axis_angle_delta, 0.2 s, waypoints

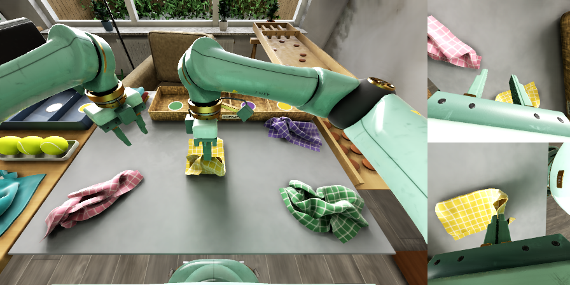R 429 16 884, -24 0 -97, -97 0 24, 2. L 490 227 893, 0 0 -100, 80 -59 0, 46. Base. Head 0 52. Camera 217 0 1204, 62 0 -78, 0 -100 0

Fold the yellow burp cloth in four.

right position: 5.2 0.4 -0.8; rotation: 0.08 -1.00 -0.04 2.2; gripper: 0.0
left position: 0.0 -0.1 -0.1; rotation: -0.86 0.38 -0.35 0.4
base: 0.0 0.1 0.0
head: -0.1 0.0
